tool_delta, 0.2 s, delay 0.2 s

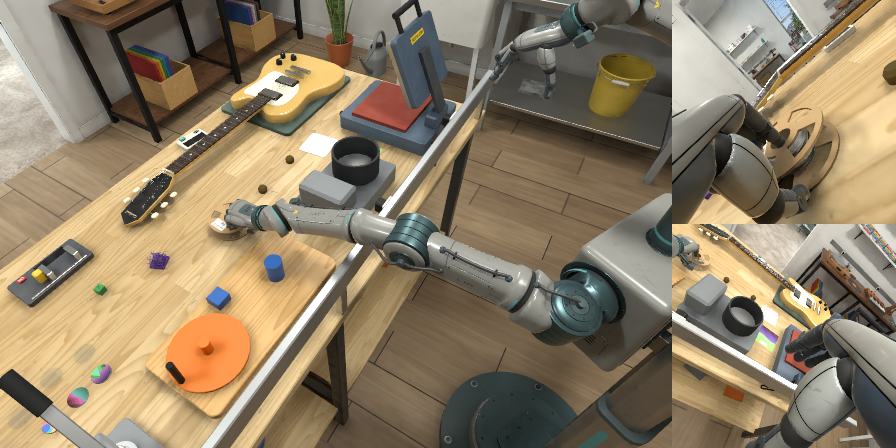R 359 500 807, 0 100 0, -78 0 63, 93, tips 15 -10 122, 21 103 119, 4 105 123, -13 105 119, -28 101 98. L -298 895 793, -34 92 21, 78 40 -48, 21, tips 15 -18 122, 15 -75 123, 7 -32 71, -8 -28 65, -17 -31 57. Camera 1782, -3 75 66, 100 4 0

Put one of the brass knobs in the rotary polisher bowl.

R500500500 L500496491500500500484t503466488i504535490m500499500r500499498l501500502
